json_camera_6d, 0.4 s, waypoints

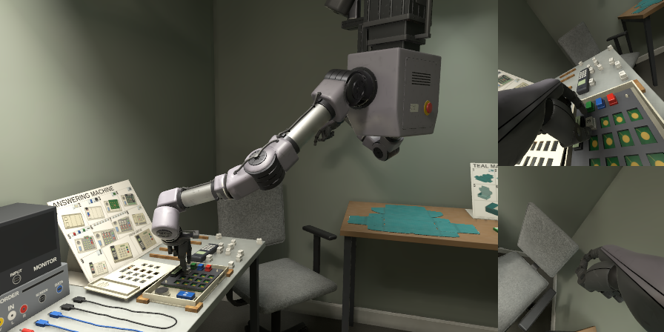R 404 -112 1980, 1 99 14, -66 -10 75, 0, tips 33 78 94, 26 110 121, 5 40 64, -11 37 59, -27 36 54. L -207 317 1231, 7 96 29, -1 29 -96, 13, tips 15 -27 124, 22 -66 126, 5 -43 74, -11 -40 66, -27 -38 59. Base. Camera 543, -1 -99 -14
{"right": {"position": [0.404, -0.112, 1.980], "rotation": [-0.754, 0.097, -0.650, -0.657, -0.104, 0.747], "gripper": 0.000, "thumb": [0.033, 0.078, 0.094], "index": [0.026, 0.110, 0.121], "middle": [0.005, 0.040, 0.064], "ring": [-0.011, 0.037, 0.059], "little": [-0.027, 0.036, 0.054]}, "left": {"position": [-0.207, 0.317, 1.231], "rotation": [0.997, -0.065, -0.032, -0.012, 0.289, -0.957], "gripper": 0.013, "thumb": [0.015, -0.027, 0.124], "index": [0.022, -0.066, 0.126], "middle": [0.005, -0.043, 0.074], "ring": [-0.011, -0.040, 0.066], "little": [-0.027, -0.038, 0.059]}, "base": [0.000, 0.000, 0.000]}

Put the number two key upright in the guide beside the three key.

{"right": {"position": [0.404, -0.112, 1.980], "rotation": [-0.754, 0.098, -0.650, -0.657, -0.104, 0.747], "gripper": 0.000, "thumb": [0.033, 0.078, 0.094], "index": [0.027, 0.110, 0.121], "middle": [0.005, 0.040, 0.064], "ring": [-0.011, 0.037, 0.059], "little": [-0.027, 0.036, 0.054]}, "left": {"position": [-0.179, 0.283, 1.373], "rotation": [0.926, -0.105, 0.362, 0.377, 0.225, -0.899], "gripper": 0.014, "thumb": [0.015, -0.026, 0.124], "index": [0.022, -0.066, 0.126], "middle": [0.005, -0.043, 0.074], "ring": [-0.011, -0.040, 0.065], "little": [-0.027, -0.038, 0.059]}, "base": [0.000, 0.000, 0.000]}
